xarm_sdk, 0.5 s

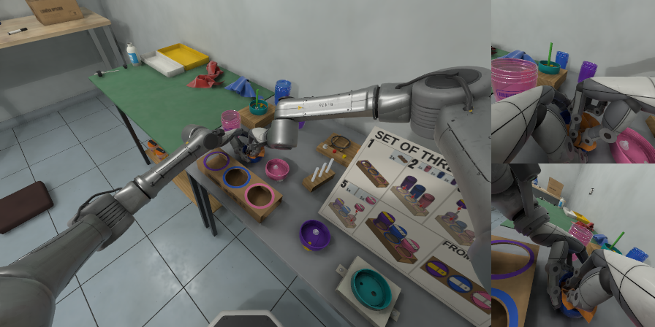R 696 -24 29, 6 20 -98, 95 29 12, 0, tips 17 41 134, 28 50 134, 6 49 134, -11 46 60. L 709 -28 26, -23 -72 -65, -95 31 0, 77, tips 11 -5 134, 26 -98 136, 7 -98 135, -11 -46 60. Base. Camera 135 0 606, 66 0 -75, 0 -100 0
right.set_servo_cartesian([696.1, -23.8, 29.4, 173.1, -9.7, 107.9])
right.set_gripper_position(0)
right.move_thumb(16.9, 40.5, 134.3)
right.move_index(27.9, 50.0, 134.4)
right.move_middle(6.2, 49.0, 134.0)
right.move_ring(-11.3, 46.3, 59.9)
left.set_servo_cartesian([709.0, -28.4, 26.3, -179.7, -49.1, -108.3])
left.set_gripper_position(632)
left.move_thumb(11.1, -4.7, 133.8)
left.move_index(25.8, -98.0, 135.5)
left.move_middle(7.0, -98.0, 135.4)
left.move_ring(-11.2, -46.2, 60.2)
base.move(0.0, 0.0, 0.0)

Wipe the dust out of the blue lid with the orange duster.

right.set_servo_cartesian([706.3, -32.5, 73.8, 173.1, -9.9, 107.9])
right.move_thumb(17.9, 54.6, 130.3)
right.move_index(24.0, 45.2, 132.4)
right.move_middle(6.2, 45.1, 132.1)
right.move_ring(-11.3, 46.1, 60.3)
left.set_servo_cartesian([709.3, -28.9, 26.2, -180.0, -49.1, -108.1])
left.set_gripper_position(509)
left.move_thumb(13.1, -31.6, 131.8)
left.move_index(24.9, -85.1, 136.0)
left.move_middle(6.8, -84.5, 134.1)
left.move_ring(-11.1, -45.7, 60.3)
base.move(0.1, -0.1, 0.0)
